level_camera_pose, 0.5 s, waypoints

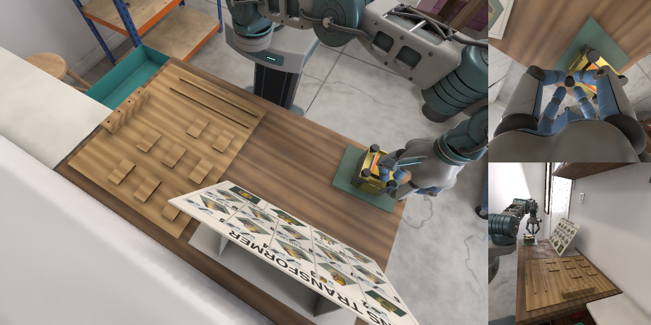R 367 518 191, 0 100 0, 59 0 81, 26, tips 0 -23 157, 23 0 157, 0 23 157, -22 0 157. Base. Camera 617, 1 91 42, 100 -1 0
R592630298500600500559500581026t500500500i500500500m500500500r500500500 B500500500

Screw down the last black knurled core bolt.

R592630298500600500457500590026
